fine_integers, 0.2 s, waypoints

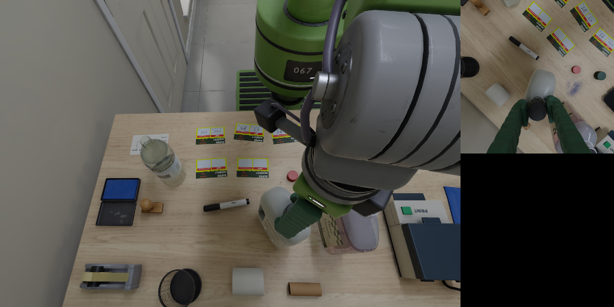R 707 -126 259, 0 0 -100, -81 59 0, 34. Camera 787 -214 681, -43 -6 -90, -2 100 -6
70737,-12586,25900,-14250,27968,40,3374

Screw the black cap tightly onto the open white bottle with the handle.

70739,-12585,25323,-7059,30579,29,81
